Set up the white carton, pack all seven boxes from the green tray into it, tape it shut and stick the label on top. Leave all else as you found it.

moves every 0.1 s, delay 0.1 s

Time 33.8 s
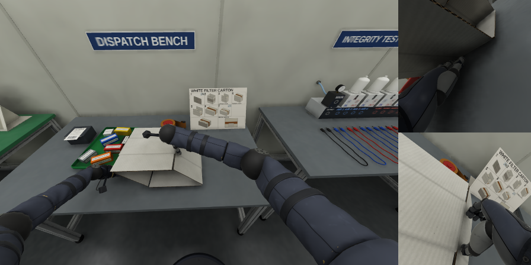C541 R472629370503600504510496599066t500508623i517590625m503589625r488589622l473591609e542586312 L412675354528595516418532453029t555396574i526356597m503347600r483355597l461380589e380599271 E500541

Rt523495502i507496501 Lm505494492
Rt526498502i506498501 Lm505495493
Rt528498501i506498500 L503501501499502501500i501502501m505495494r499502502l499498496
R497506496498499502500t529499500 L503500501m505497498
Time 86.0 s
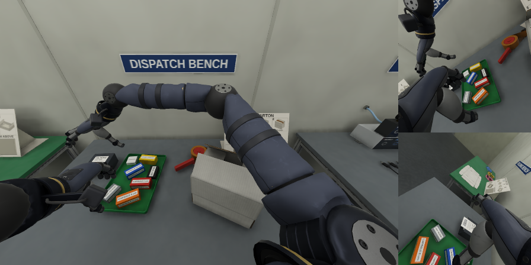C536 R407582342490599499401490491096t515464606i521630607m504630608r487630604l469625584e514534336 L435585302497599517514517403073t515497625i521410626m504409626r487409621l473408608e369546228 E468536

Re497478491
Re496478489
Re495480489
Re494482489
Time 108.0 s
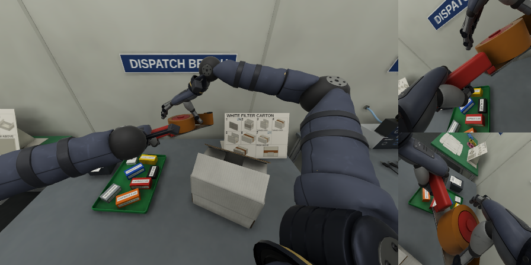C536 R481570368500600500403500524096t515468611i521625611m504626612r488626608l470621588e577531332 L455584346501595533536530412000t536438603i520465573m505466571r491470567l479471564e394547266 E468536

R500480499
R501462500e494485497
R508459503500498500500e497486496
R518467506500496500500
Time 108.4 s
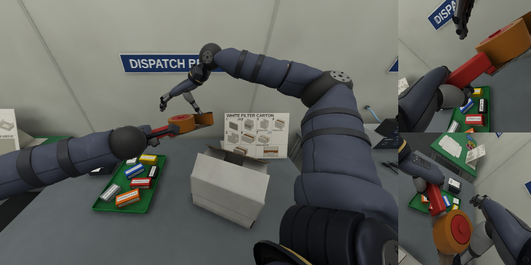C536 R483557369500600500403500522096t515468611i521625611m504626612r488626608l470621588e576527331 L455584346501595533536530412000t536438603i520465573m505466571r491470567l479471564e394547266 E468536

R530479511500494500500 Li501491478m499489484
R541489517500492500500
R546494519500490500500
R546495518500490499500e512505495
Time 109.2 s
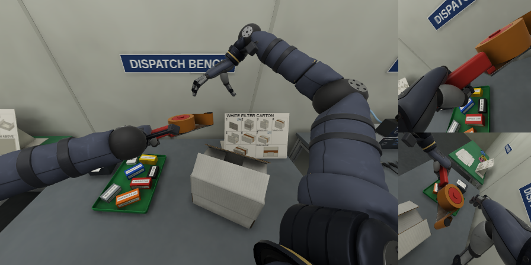C536 R516549382499600500400499498096t515468611i521625611m504626612r488626608l470621588e585532329 L455584346501595533536530412000t536438603i520465573m506466571r491470567l479471564e394547266 E468536

Li500491478
hold
hold
hold
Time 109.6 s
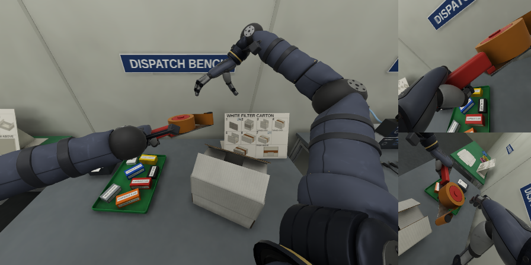C536 R517549382500600500400500498096t515468611i521625611m504626612r488626608l470621588e584532329 L455584346501595533536530412000t536438603i520465573m506466571r491470567l479471564e394547266 E468536

R501500499 L501498500l498489481
L501497500
hold
hold
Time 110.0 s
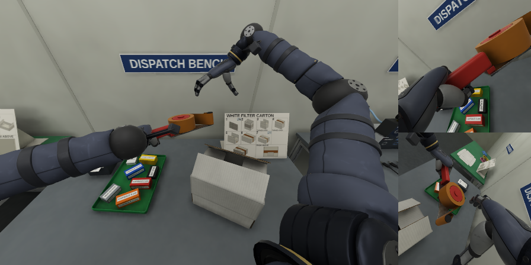C536 R517549382500600500400500498096t515468611i521625611m504626612r488626608l470621588e584532329 L455584346501595533536530412000t536438603i520465573m506466571r491470567l479471564e394547266 E468536

hold
B500500499
Lr498491481 B499500492
B498500482
L501498499 B498500472
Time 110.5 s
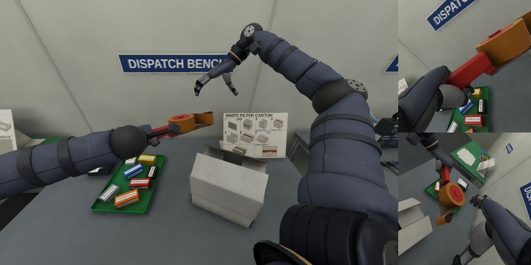C536 R517549382500600500400500498096t515468611i521625611m504626612r488626608l470621588e585532329 L455584346501595533536530412000t536438603i520465573m506466571r491470567l479471564e395547266 E468536

R503499499 L502496499 B497500463
L502497500502500498500 B496500454
R502499499 B495500447
B495500440
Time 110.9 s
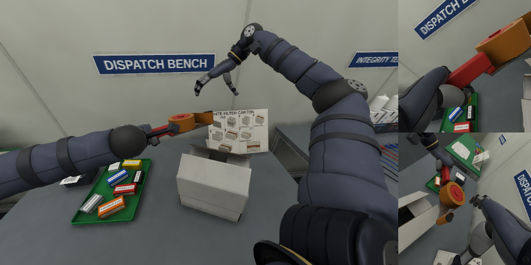C536 R517549382500600500400500498096t515468611i521625611m504626612r488626608l470621588e585532329 L455584346502594533537530412000t536438603i520465573m506466571r491470567l479471564e394547265 E468536

R501499498 B494500434
L502498499 B494500429
R502500499 Ll499489481 B493500425
B493501423
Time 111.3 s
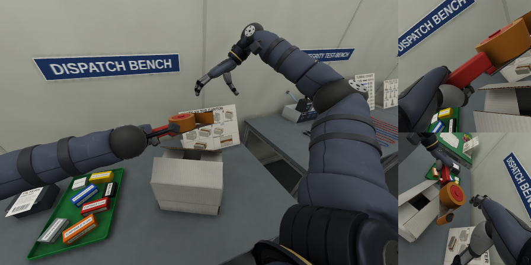C536 R517549382500600500400500498096t515468611i521625611m504626612r488626608l470621588e585532329 L456584346502594533537530412000t536438603i520465573m506466571r491470567l479471564e394547266 E468536

L500498498502500499500 B493501421
B493501421
B493501423
B493501425
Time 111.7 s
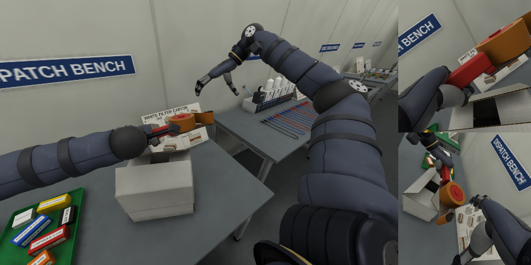C536 R517549382500600500400500498096t515468611i521625611m504626612r488626608l470621588e585532329 L456584346501594533536531412000t536438603i520465573m506466571r491470567l479471564e394547266 E468536

B494501429
R499499498 Ll498489481 B494501434
B495500439
L499498499 B495500446
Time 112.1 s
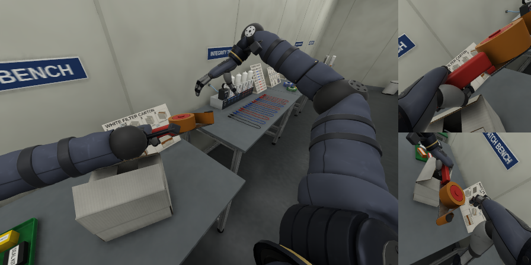C536 R517549382500600500400500498096t515468611i521625611m504626612r488626608l470621588e585532329 L455584346501594533536531412000t536438603i520465573m506466571r491470567l479471564e394547266 E468536

B496500454
B497500462
R498499499 L498498499 B498500471
B498500481
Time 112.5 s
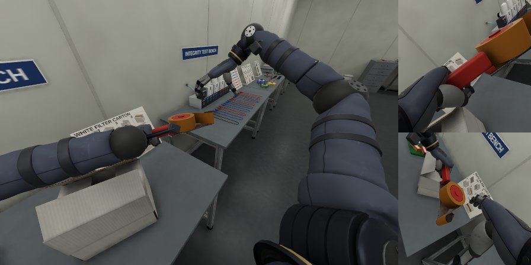C536 R517549382500600500400500498096t515468611i521625611m504626612r488626608l470621588e584532329 L455583346501594534536531412000t536438603i520465573m506466571r491470567l479471564e394547266 E468536

B499500490
R497499499 L498498498
hold
R499500500 L499499499501500498500
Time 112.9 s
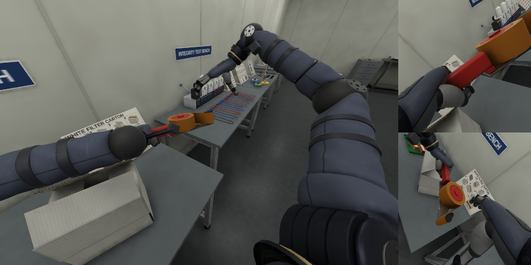C536 R516549382500600500400500498096t515468611i521625611m504626612r488626608l470621588e584532329 L455583346501594534536531412000t536438603i520465573m506466571r491470567l479471564e394547265 E468536

hold
hold
hold
hold
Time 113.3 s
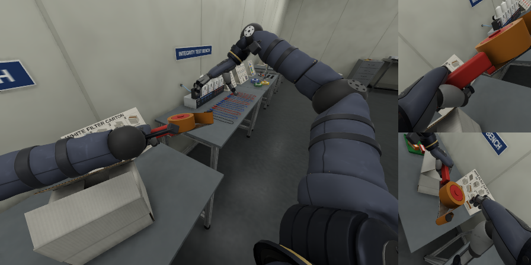C536 R517549382500600500400500498096t515468611i521625611m504626612r488626608l470621588e584532329 L455584346502594534537531412000t536438603i520465573m506466571r491470567l479471564e393547265 E468536

hold
E510501
E534504
E566509
E598513
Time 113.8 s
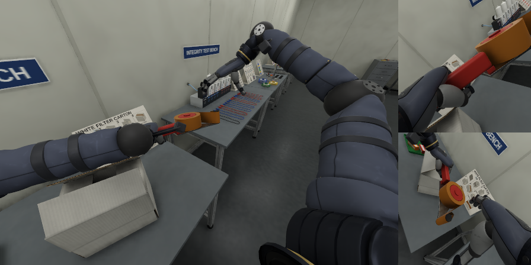C537 R535549379500600500401500510096t515468611i521625611m504626612r488626608l470621588e596532318 L470583350506594533525531408000t536438603i520465573m506466571r491470567l479471564e399547278 E475536

E619516
Ll499489481 E625517
E615515
E590512
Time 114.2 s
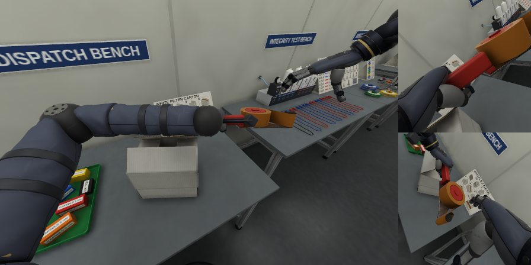C541 R605547341500600500419500558096t515468611i521625611m504626612r488626608l470621588e627530257 L534582349521594526476531408000t536438603i520465573m506466571r491470567l479471564e437545321 E505540

E555507
hold
hold
hold
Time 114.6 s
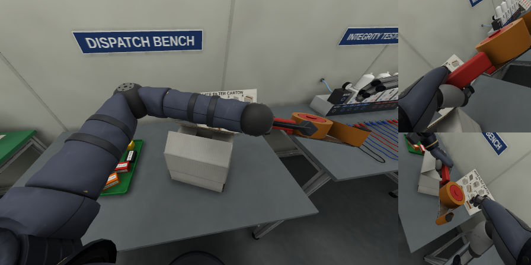C542 R624547319500600500431500573096t515468611i521625611m504626612r488626608l470621588e630530233 L556581340526594521459531414000t536438603i520465573m506466571r491470567l479471564e455545331 E516542

hold
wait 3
Rt516511506i501503499m500502500
Rt548539507i503509494m500507500r499504499 Ll498489482
Rt563571493i505514490m500519496r497509497l497501499
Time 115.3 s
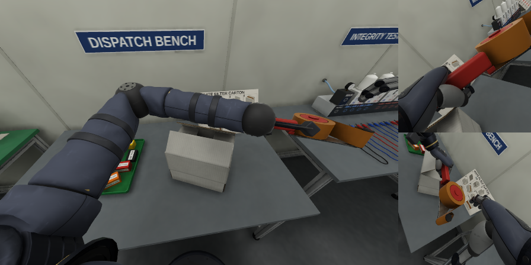C542 R624547318500600500431500573096t537481618i522629609m504629612r488628608l470621588e630530232 L556581340526594521459531414000t536438603i520465573m506466571r491470567l479471564e455545332 E516542

Rt546593471m500522491r496515492l493501498
Rt502593459i503507494m500514493r496513491l492499500
Rt478565467i501504495l494499501
Rt472533486m501502499l496502496 Li501491478
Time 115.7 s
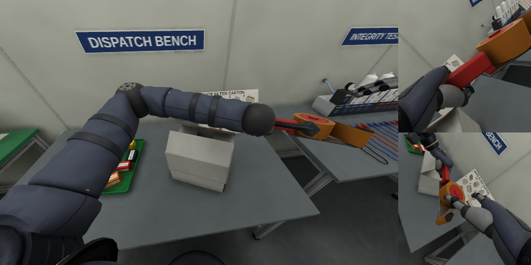C542 R624547318500600500431500573039t574592577i526642599m504651604r483644598l463619590e630530232 L556581340526594521459531414000t536438603i520465573m506466571r491470567l479471564e455545332 E516542

Rm501502498
Rt491504501m500502498 L497497500501501498500
L487488505506505500500
L475479511512509502500
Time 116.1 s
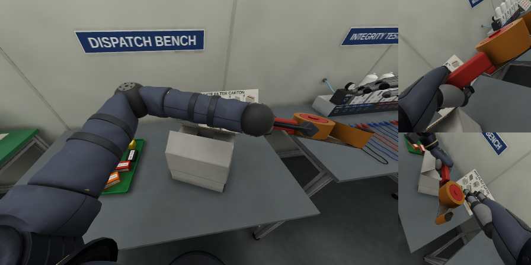C542 R624547318500600500431500573029t557603575i526643597m504653602r483644598l461621588e630530232 L554579341526594524456534417000t536438603i520465573m506466571r491470567l479471564e452544332 E516542

Rt499500500 L470475514514510502500
Rt499501500 L469476513514511502500e459488496
Rt500500499 L470476513514511503500
R497501500t499500500 L471476513514511503500i500491478
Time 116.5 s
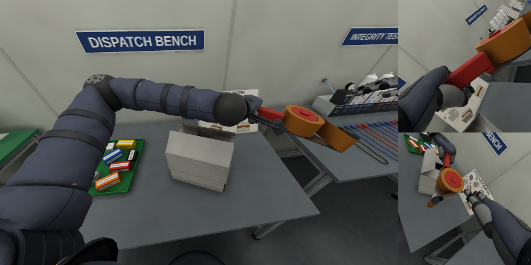C542 R624547318500600500431500573029t555604574i526643597m504653602r483644598l461621588e630530232 L541569348525588541441547435000t536438603i520465573m506466571r491470567l479471564e435538330 E516542

R480508503501503501500 L471476514514511502500
R461515507503506501500 L470476514514511502500
R452517508504506501500 L469476514513511503500
R450517508504506502500e502503493 L469476514513511503500e460494481
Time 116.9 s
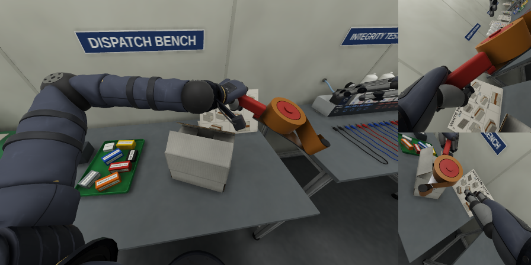C542 R610552321499600503436497577029t555604575i526643597m504653602r483644598l461621588e632533230 L528559355528579555428555458000t536438603i520465573m506466571r491470567l479471564e416537325 E516542

R452518508504507502500 L470477513513511502500
R453518508504507502500 L471477513513511502500
R452518508504506502500 L471478513513510502500
R452518508504506502500e497494508 L471480513513510503500m498489485r498491482l499489481
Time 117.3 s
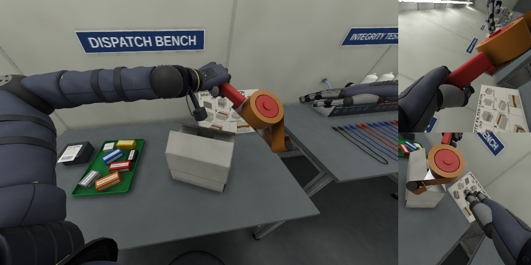C542 R589560326497600509445491583029t555604575i526643597m504653602r483644598l461621588e632533230 L515548362533567567419557484000t536438603i520465573m506466571r491470567l479471564e399536316 E516542

R452518508504506503500e495491512 L471481512513511503500
R453516508504506502500e493490517 L472482510513511503500
R462514506503505502500e493491516 L478485508510509502500
R472511504502504502500e494492512 L484489505507507501500
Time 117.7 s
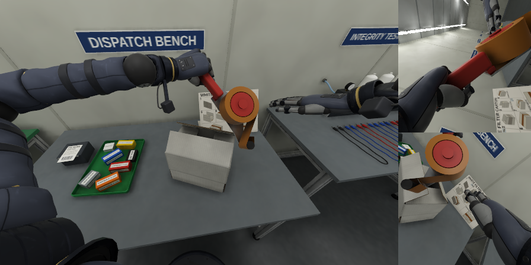C542 R569568330495599514453485587029t555604575i526643597m504653602r483644598l461621588e629528237 L504541367541554574415552508000t536438603i520465573m505466571r491470567l479471564e390533307 E516542

R478509504502503501500 L487491504506506501500
R478509503502503501500 L488491504505505501500l498489481e495485487
R479508503502503501500 L488491505505504501500m499489485e495496492
R480507503502503501500 L488493504504504501500e494511498
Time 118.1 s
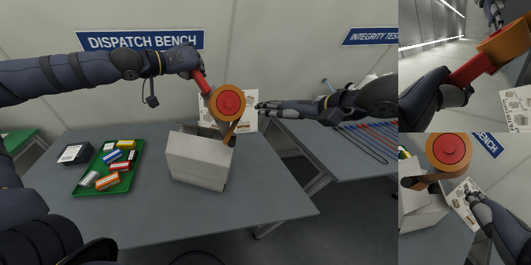C542 R559572332495598517457482589029t555604575i526643597m504653602r483644598l461621588e626525242 L498537369545547576415548520000t536438603i520465573m505466571r491470567l479471564e386529301 E516542

R481507503 L489495503503504501500e493521502
R481507503501502500500 L490494502504505501500e494525504
R480507504502503501500 L489493502505505501500
R471511505503504501500 L484491504508507502500
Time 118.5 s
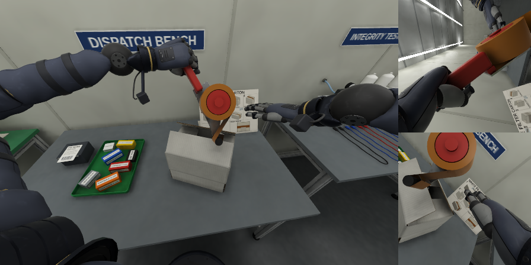C542 R550575333494598519461480590029t555604575i526643597m504653602r483644598l461621588e622522249 L494534371549543576415544530000t536438603i520465573m505466571r491470567l479471564e383538302 E516542

R459515507503506501500 L478488507511510503500
R452518509503507502500 L473487509513511503500
R451519509504507502500l500499500e468503545 L472485509513511503500
R452518508504506502500e464505544 L473485508514511503500m500489485
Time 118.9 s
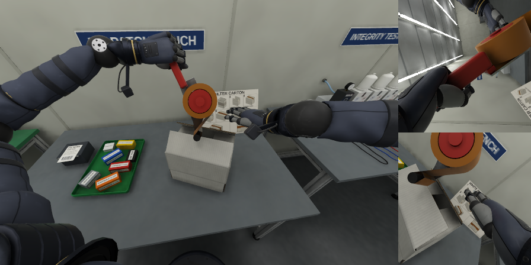C542 R531583337495597524470475592029t555604575i526643597m504653602r483644598l461620589e611522267 L483529375559530575419530551000t536438603i519465573m505466571r491470567l479471564e382548302 E516542

R453517507504506502500l499502497e461509543 L475484507514512503500
R453517508504507502500l499504495e457512541 L475484508514511504500e507507509
R453518509504507502500e453514538 L475485509514511504500e510509513
R452518509504506502500e451515534 L474487510513511504500e514508514
